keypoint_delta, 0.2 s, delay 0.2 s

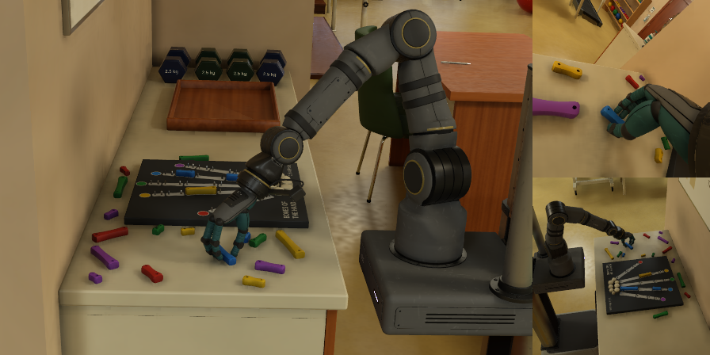R -48 645 1322, -6 100 -4, -84 -7 -54, 20, tips 13 23 104, 18 55 105, 4 55 105. Base. Camera 658, 1 35 94, 100 -4 0

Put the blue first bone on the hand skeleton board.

R500501500483499489516501510t500506500i500494500m500493500 B500500500
